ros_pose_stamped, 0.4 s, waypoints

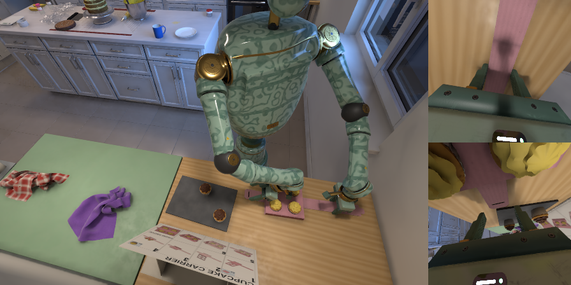R 315 -175 48, -36 -56 -75, 84 -54 0, 62. L 510 129 13, 0 0 -100, -84 54 0, 49. Base. Camera 639 -462 940, -58 21 -79, 39 92 -4
right_pose: {position: {x: 0.3154, y: -0.1752, z: 0.0479}, orientation: {x: 0.820, y: 0.450, z: -0.310, w: 0.170}}
right_gripper: {position: 0.0623}
left_pose: {position: {x: 0.5100, y: 0.1293, z: 0.0126}, orientation: {x: 0.482, y: -0.876, z: 0.000, w: 0.001}}
left_gripper: {position: 0.0487}
base: {forward: 0.0000, left: 0.0000, turn_left: 0.000}

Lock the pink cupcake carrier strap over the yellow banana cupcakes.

right_pose: {position: {x: 0.3065, y: -0.1877, z: 0.0235}, orientation: {x: 0.870, y: 0.475, z: -0.114, w: 0.064}}
left_pose: {position: {x: 0.5098, y: 0.1292, z: 0.0128}, orientation: {x: 0.482, y: -0.876, z: 0.000, w: 0.000}}
left_gripper: {position: 0.0388}
